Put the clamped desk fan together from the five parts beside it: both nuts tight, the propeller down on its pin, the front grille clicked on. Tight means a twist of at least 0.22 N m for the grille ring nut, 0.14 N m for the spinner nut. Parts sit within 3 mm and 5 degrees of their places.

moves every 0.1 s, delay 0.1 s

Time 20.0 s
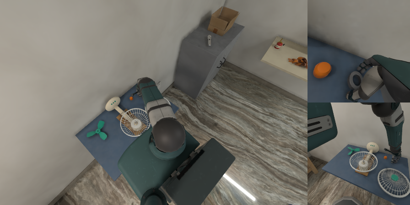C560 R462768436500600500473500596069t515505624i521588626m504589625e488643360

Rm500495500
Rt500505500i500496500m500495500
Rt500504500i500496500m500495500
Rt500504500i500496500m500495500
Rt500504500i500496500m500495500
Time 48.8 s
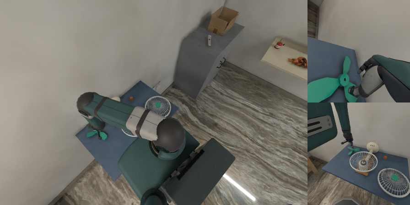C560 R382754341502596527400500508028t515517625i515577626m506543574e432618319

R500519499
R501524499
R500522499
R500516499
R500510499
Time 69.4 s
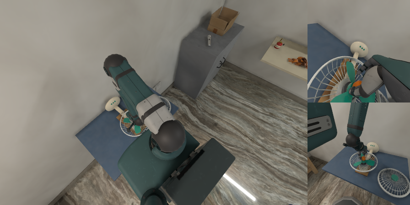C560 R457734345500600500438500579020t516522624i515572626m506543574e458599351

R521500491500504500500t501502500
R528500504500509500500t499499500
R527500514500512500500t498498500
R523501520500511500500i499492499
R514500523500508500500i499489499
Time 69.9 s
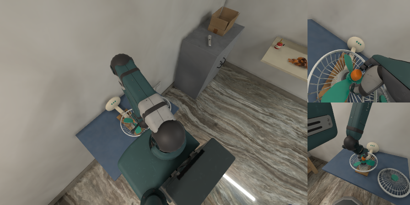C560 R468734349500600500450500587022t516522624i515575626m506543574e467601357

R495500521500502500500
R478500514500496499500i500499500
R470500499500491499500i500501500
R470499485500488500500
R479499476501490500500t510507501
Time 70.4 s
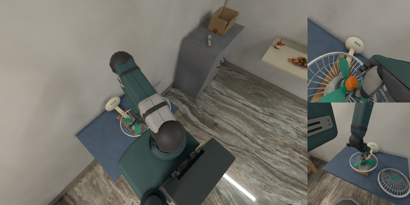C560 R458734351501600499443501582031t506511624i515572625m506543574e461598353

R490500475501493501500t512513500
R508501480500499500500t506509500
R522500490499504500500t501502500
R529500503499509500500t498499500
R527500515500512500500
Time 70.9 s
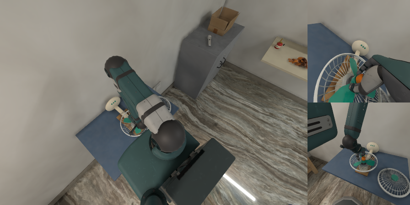C560 R463734345500600500443500582023t517523625i516579626m506543574e461601354

R523501521500511500500i499492499
R514500524500508500500i500488499
R495499521500502500500i500495500
R478500513500496500500i500499500
R470500498500491499500i500501500
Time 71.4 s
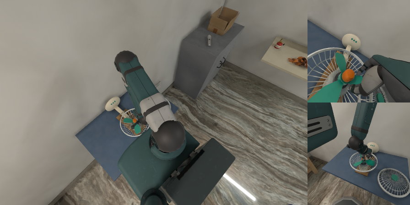C560 R464734355500600500450500587021t514521624i515570625m506543574e467598357

R471500485500488500500
R479500477501490500500t510506500
R490500475501493501500t513513500
R508500480500499500500
R522500490499504500500t501502500
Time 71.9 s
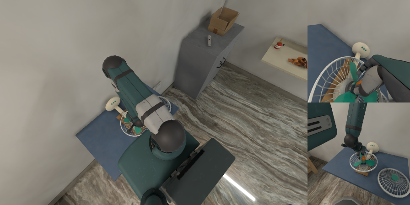C560 R459734344500600500439500580019t518524624i515571625m506543574e458600351

R528500503499509500500t498499500
R527500515500512500500
R523501521500511500500t498499500
R514500523500508500500i499489499
R495499521500501500500
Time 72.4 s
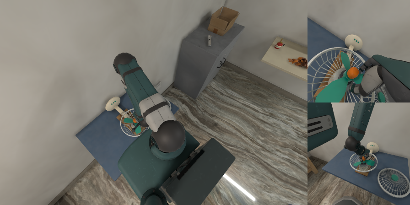C560 R468734352499600500453500588020t515522624i515572625m506543574e468600358

R479500513500496499500i500499500
R470500499500491500500
R470500485500489500500i500501500
R479500476501490500500t510506500
R490500474501493501500t513513500
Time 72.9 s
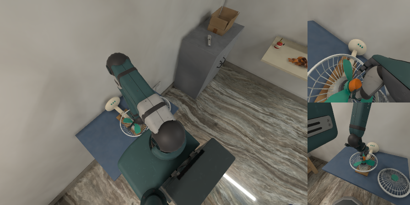C560 R456734349500600500440500580026t512516625i515572625m506543574e458598352

R508500480500499500500
R522500491499504500500t501502500
R529500504500509500500t498499500
R527500515500512500500
R522501520499511500500i499492499
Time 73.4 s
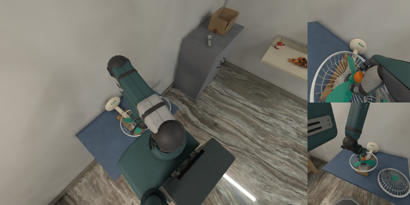C560 R466734347500600500447500585024t516522624i515581626m506543574e465601356

R513500523500508500500i499488499
R495499521500501500500i500495500
R479500513500496499500i500499500
R470500499500491500500i500501500
R470500485500489500500
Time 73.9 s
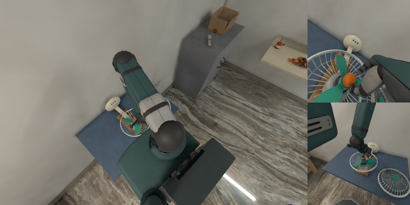C560 R461735354500600499447501585026t506516624i515571625m506543574e464598355

R479500477501490500500t510506500
R491500477501493501500t512513500
R509500492500502500500t505509500
R521500510499508500500t500502500
R517500512500507500500t498499500
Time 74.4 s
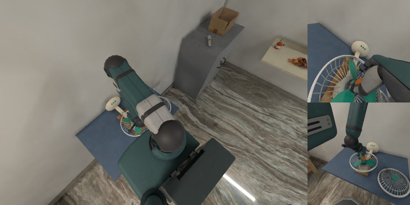C560 R460735348500600500443500582018t517524624i515571625m506543574e461600354

R506500505
R500500500500501500500
hold
hold
hold
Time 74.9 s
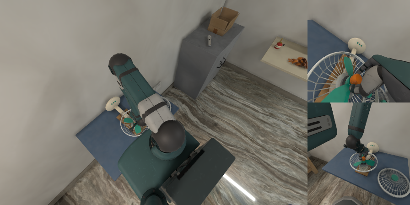C560 R462735350500600500445500584020t515522624i515571625m506543574e463600355

hold
hold
hold
R500499494500498500500
R501499488
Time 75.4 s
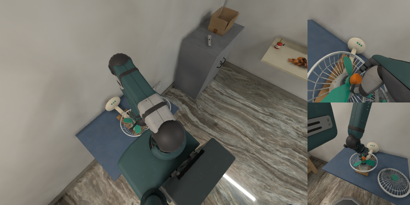C560 R462734349500600500445500583020t515522624i515571625m506543574e462600354

R511499493500502500500
R521500502500507500500
R521500513500508500500i501493499
R512500520500507500500i501491499
R494500520500502500500i500496500
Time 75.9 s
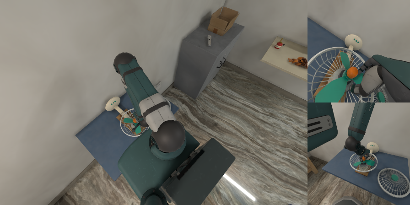C560 R468734352500600500452500588020t515522624i516571625m506543574e468600358

R478500513500496500500i499500500
R470500499500491499500
R470500485500488500500i500501500
R479500476500490500500t509506500
R490500474501493501500t513513500
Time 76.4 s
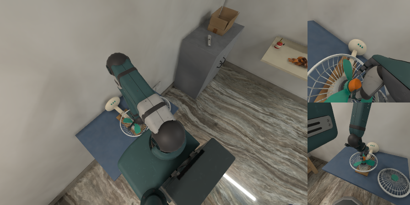C560 R456734349500600500440500580026t512516624i515571625m506543574e458598352

R508500480500499501500
R522500491500505500500t501502500
R529500504499509500500t498499500
R527500514500511500500
R523501520500511500500
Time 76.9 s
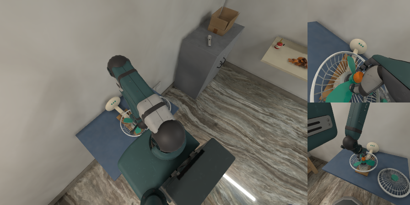C560 R466734347500600500447500585024t516523624i516581626m506543574e465601356

R514500524500508500500i499488499
R495499521500502500500
R479500513500496499500i500499500
R470500499500491499500
R470499485500488500500
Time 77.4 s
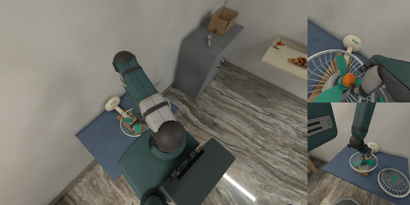C560 R461735354500600499447501585025t507517624i515571625m506543574e465598355

R479499476501490501500t510506501i500501500
R490500474501493501500t513513500
R508501480499499500500t506509500
R522500491499504500500t501502500
R529500504500509500500t498499500
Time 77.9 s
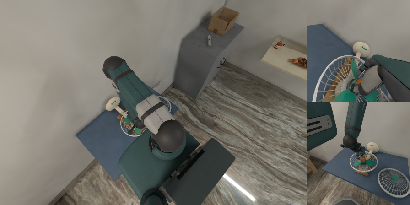C560 R461734344500600500442500581021t517524624i516576626m506543574e459601352

R527501514500512500500
R523501520499511500500i499491499
R513500524500508500500i499488499
R495499521500501500500
R479500513500496499500i500499500
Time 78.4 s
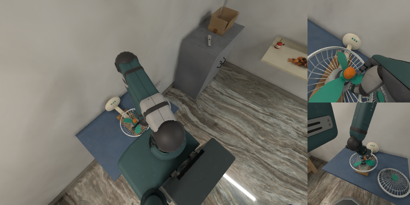C560 R466735354500600500452500588019t515522624i515571625m506543574e468599358

R470500499500491500500i500501500
R470500485500489500500
R479500476501490500500t510506500
R490500475501493501500t513513500
R508501480500499500500
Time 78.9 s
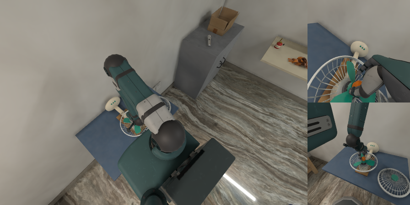C560 R456734347500600500438500579021t515521624i515572625m506543574e458599351

R522500491500504500500t500502500
R529500503500509500500t498499500
R527500514500512500500
R522501520499511500500i499491499
R513500524500508500500i500488499
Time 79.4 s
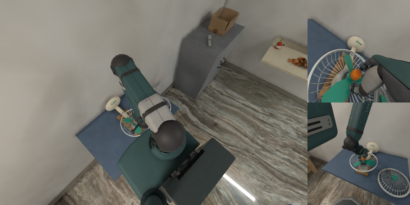C560 R468735350500600500452500588021t516522624i515573625m506543574e467602357

R495500521500502500500
R479500513500496499500i500499500
R470500499500491499500
R470499485500488500500i500501500
R479499476501490501500
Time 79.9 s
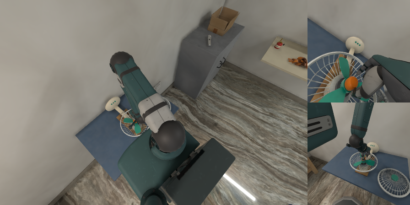C560 R458735351501600499443501582031t506511624i515571625m506543574e460598353

R491500475501493501500t512513500
R508501481500499500500t506509500
R522500491499504500500t501502500
R528500503499509500500
R527500514500512500500t498498500
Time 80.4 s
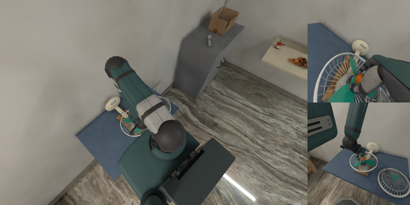C560 R463734345500600500443500582022t517523624i518578626m506543574e461602354

R523501521500511500500
R515500525500508500500i499488499
R496500522500502500500
R479500513500496499500i500499500
R470500498500491499500
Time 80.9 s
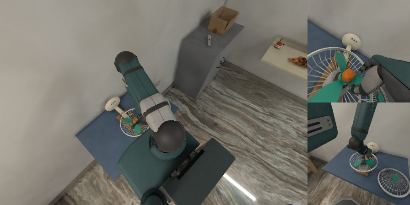C560 R463735355500600500448501586023t511519624i516571625m506543574e467599357

R470499485500489500500
R479499476500490501500t511505500
R491499475501494501500t517511501
R508501492500502500500t511510500
R522501511500508500500t502502500
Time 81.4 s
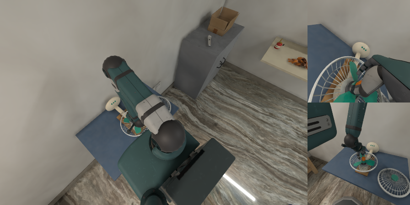C560 R459735347500600500440500580019t516523624i515571625m506543574e460600353

R519500513500507500500t499499500
R507500505500503500500
Rt498499500
hold
Rt500504500i500496500
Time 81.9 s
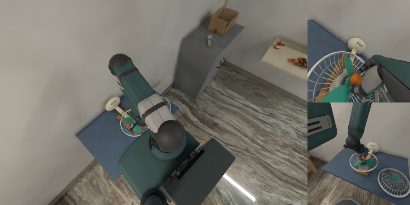C560 R462735350500600500445500584020t515522624i515571625m506543574e463600355

hold
Rt500504500
Rt499499500i499496500
Rt500503499i500497499
Rt501510498i501492498m500500498
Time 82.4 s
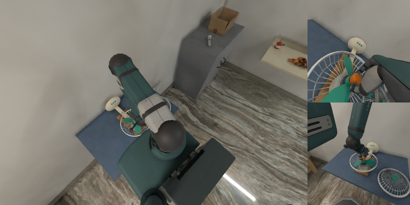C560 R462735350500600500445500584017t515523624i515568625m506543574e463600355

Rt502516496i502487496m500500497
Rt502516496i502487496m500500497
Ri502486496m500500497
Rm500500497
Rt502513497i501489497m500500497
Rt501508499i500494499m500500497
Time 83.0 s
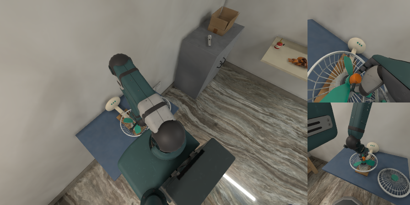C560 R462735350500600500445500584015t515525624i516567625m506543568e463600355

Rt501506499i500495499m500500497
Rm500500497
Rt502507499
Rm500501498
hold
hold
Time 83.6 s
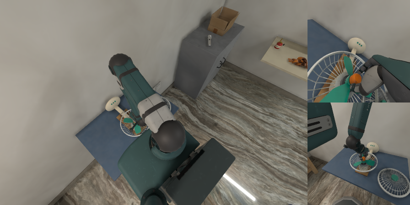C560 R462735350500600500445500584016t515525624i515567625m506545563e463600355

Ri501494499m500501499
Rt502508498
Rt502509498i501493499
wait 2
Rt501509498i501492498m500500501
Rt500496500i500504500m500500502
Rt498495500i502505500m500500503
Rt492497500i508503500m500500503
Rt486502500i514498500
Rt483508500i516493500m500500502
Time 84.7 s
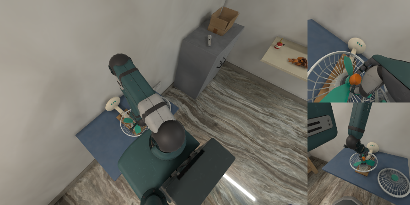C560 R462735350500600500445500584021t508521624i523570625m506545566e463600355

Rt488509500i510492500
Rt498512500i502489499m500500502
Rt509515499i494486497
Rt513516498i491484495
Rt514509499i492488496
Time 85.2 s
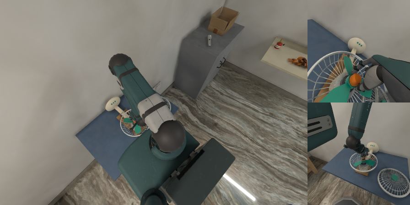C560 R462735350500600500445500584004t499533624i531559625m506545569e463600355

Rt514509499i493489496
Rt514509498i492489495m500500501
Rt516510498i492489495
Rt517510497i491489495
Rt518511497
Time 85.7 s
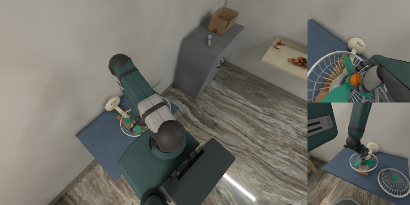C560 R462735349500600500445500583007t500531623i526561625m506545569e463600355

Rt519512496i493488495
Rt520514496i495487495
hold
Rt515512498i499488496
Rt514503500i499498499
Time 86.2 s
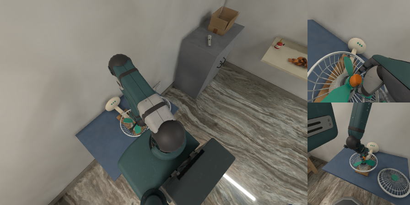C560 R461735349500600500445500583012t503528623i517564625m506545570e462600354

Rt514494501i498507500
Rt513493501i497507500
R501499501i498505500
Rt501498500i500502500
Rt499499500i501501500
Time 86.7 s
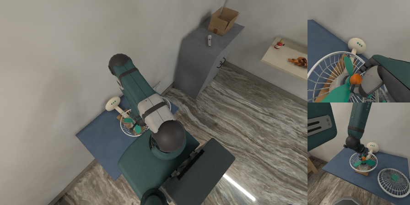C560 R462735350500600500445500584022t516521624i514572625m506545570e463600355

Rt499500500i500501500
Rm500500501
Ri500501500m500499504
hold
R500498500t499498500i500502500m500499503
